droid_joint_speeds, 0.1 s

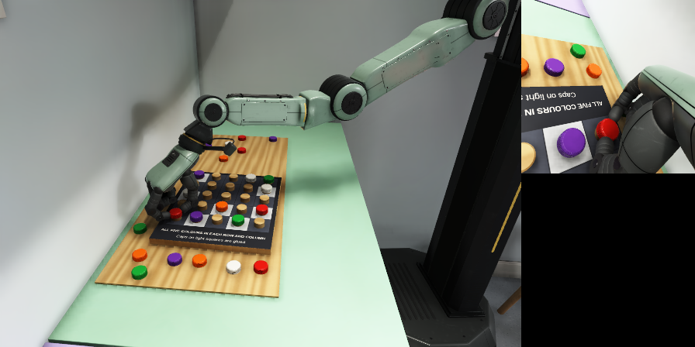R joints -16 57 40 13 -61 -22, 845 282 31, 0 0 -100, 81 58 0, 13, tips 23 33 129, 23 78 130, 8 53 80, -13 50 71. Torso joints 539. Base. Camera 673 979 527, -4 -87 -48, -100 4 1

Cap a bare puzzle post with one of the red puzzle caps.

[0.00, -0.02, 0.00, 0.00, 0.02, 0.00, 0.91, 0.000, 0.000, 0.000, 0.000, 0.000, 0.000, 0.000, 0.000, 0.000, 0.000, 0.000, 0.000, 0.000, 0.000, 0.000, 0.00]
